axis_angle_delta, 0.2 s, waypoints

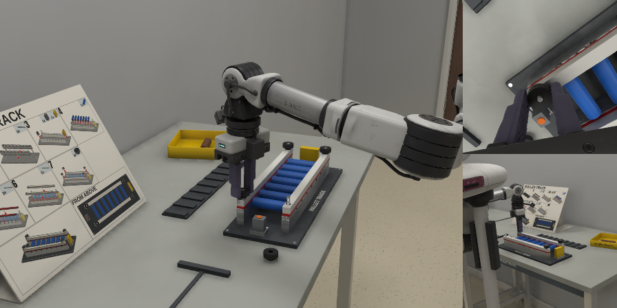R 747 37 904, 1 0 -100, -75 -67 0, 27. Base. Camera 811 1078 1354, -4 -94 -34, -100 4 -1

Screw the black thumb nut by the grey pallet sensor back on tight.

position: -0.2 0.3 -0.1; rotation: 0.02 0.00 -1.00 32.0; gripper: 0.0
base: 0.0 0.0 0.0
